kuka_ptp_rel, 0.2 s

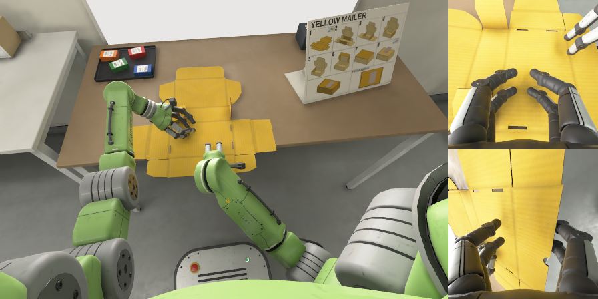R joints -40 -29 41 98 125 101 9, 441 -21 750, 57 -4 -82, -82 5 -57, 72, tips 18 -44 147, 18 44 147, -18 44 147, -18 -44 147. L joints 4 15 46 31 84 -118 35, 582 59 769, -3 -70 -71, -100 5 -1, 20, tips 19 18 146, 18 -18 147, -18 -19 147, -18 15 146. Torso joints 602. Base. Camera 92 -8 1432, 50 -7 -87, -13 -99 0

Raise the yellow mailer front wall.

R: PTP_REL {A1 0.17, A2 0.06, A3 1.11, A4 0.18, A5 -0.62, A6 1.60, A7 -1.41}
R: GRIP(73.0)
L: GRIP(19.7)
L: SET_ring({ring_x 0.0, ring_y 0.9, ring_z 0.3})
